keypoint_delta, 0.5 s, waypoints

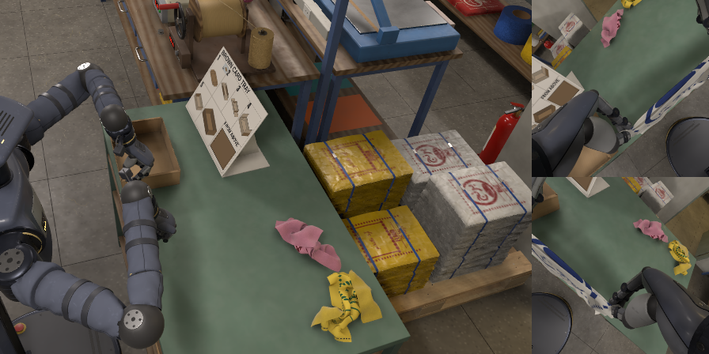R -179 1200 904, -29 95 -11, 81 31 49, 0, tips 14 36 124, 26 47 125, 8 50 125, -10 43 56, -22 42 51. L -261 1200 1116, -30 95 -11, -93 -32 -18, 0, tips 15 -33 125, 25 -45 124, 8 -49 126, -10 -43 56, -22 -42 51. Base. Camera 2270, 8 72 69, 99 -11 0

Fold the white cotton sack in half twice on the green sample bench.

R447518479453471481456484485t503524490i494490495m497489494r500500500l500500500 L446518480458473483455481481t503475491i495510495m496513493r500500500l500500500 B500500500
